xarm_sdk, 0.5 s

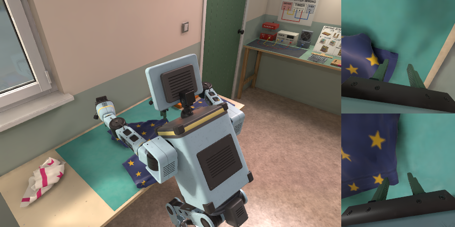R 562 -126 36, -5 1 -100, 97 -23 -5, 50. L 710 252 37, -5 -1 -100, 98 17 -5, 50. Base. Camera -623 684 1091, 65 -48 -58, -61 -79 -2
right.set_servo_cartesian([562.0, -126.4, 35.7, -176.9, 0.0, 76.7])
right.set_gripper_position(385)
left.set_servo_cartesian([710.3, 252.1, 37.0, -177.0, 0.2, 99.7])
left.set_gripper_position(389)
base.move(0.0, 0.0, 0.0)

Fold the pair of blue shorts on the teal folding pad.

right.set_servo_cartesian([563.2, -126.9, 26.7, -176.1, -0.4, 75.4])
left.set_servo_cartesian([711.3, 253.2, 29.0, -176.1, 0.1, 99.7])
